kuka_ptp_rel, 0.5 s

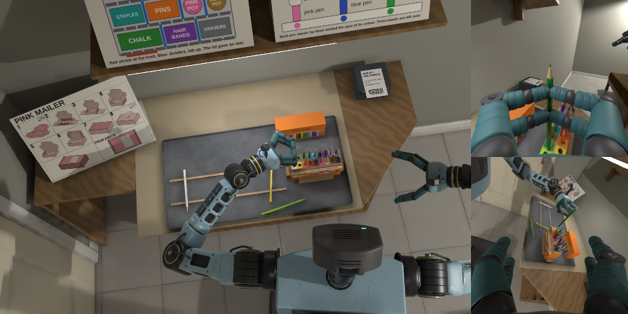R joints 10 62 21 129 -54 80 -156, 356 -181 318, 15 88 -45, 87 10 49, 112, tips 19 -66 131, 19 66 131, -19 66 131, -19 -66 131. L joints 9 57 -13 126 -76 25 -128, 493 115 249, 57 -82 -4, -82 -57 4, 0, tips 19 7 108, 19 -7 108, -19 -7 108, -19 7 108. Torso joints 604. Base. Camera -169 115 1729, 38 12 -92, 6 -99 -10

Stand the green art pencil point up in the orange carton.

L: PTP_REL {A1 -1.13, A2 -2.55, A3 -0.40, A4 -0.93, A5 0.33, A6 0.11, A7 -4.87}
